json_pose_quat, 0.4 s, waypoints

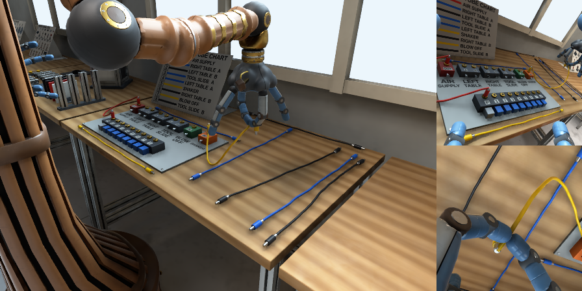R 425 -477 168, 1 -1 -100, 34 94 0, 0, tips 0 -10 166, 121 0 174, 0 9 166, -121 0 174. L 122 296 245, 84 -55 2, -19 -26 95, 195, tips 0 110 179, 110 0 179, 0 -109 179, -109 0 179. Camera -220 -1006 505, 63 64 -44, 72 -70 0
{"right": {"position": [0.425, -0.477, 0.168], "rotation": [0.006, 0.174, 0.985, -0.003], "gripper": 0.000, "thumb": [0.000, -0.010, 0.166], "index": [0.121, 0.000, 0.174], "middle": [0.000, 0.009, 0.166], "ring": [-0.121, 0.000, 0.174]}, "left": {"position": [0.122, 0.296, 0.245], "rotation": [0.562, 0.664, 0.228, 0.438], "gripper": 0.195, "thumb": [0.000, 0.110, 0.179], "index": [0.110, 0.000, 0.179], "middle": [0.000, -0.109, 0.179], "ring": [-0.109, 0.000, 0.179]}}

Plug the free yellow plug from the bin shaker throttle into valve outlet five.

{"right": {"position": [0.403, -0.435, 0.182], "rotation": [0.002, 0.048, 0.999, 0.001], "thumb": [0.000, -0.002, 0.160], "middle": [0.000, 0.000, 0.159], "ring": [-0.122, 0.000, 0.174]}, "left": {"position": [0.123, 0.296, 0.245], "rotation": [0.563, 0.663, 0.229, 0.437], "middle": [0.000, -0.110, 0.179], "ring": [-0.110, 0.000, 0.179]}}
